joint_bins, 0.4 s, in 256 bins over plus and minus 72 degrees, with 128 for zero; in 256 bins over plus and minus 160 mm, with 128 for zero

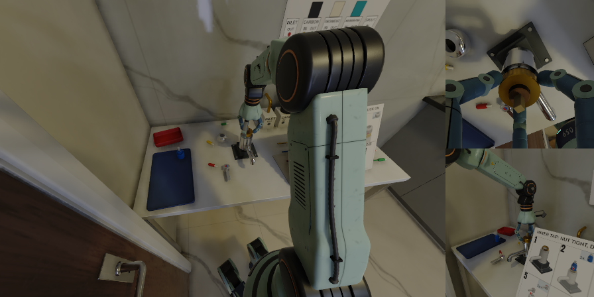R joints 25 20 91 5 60 148, 454 -214 142, 0 0 -100, -100 -8 0, 48, tips 0 -32 146, 28 16 147, -28 16 147. Torso joints 205. Base. Camera 44 169 632, 57 -35 -74, -52 -85 0

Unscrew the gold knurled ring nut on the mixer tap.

128 128 128 128 128 71 51 128 148 117 103 114 110 153 113 109 128 128 128 128
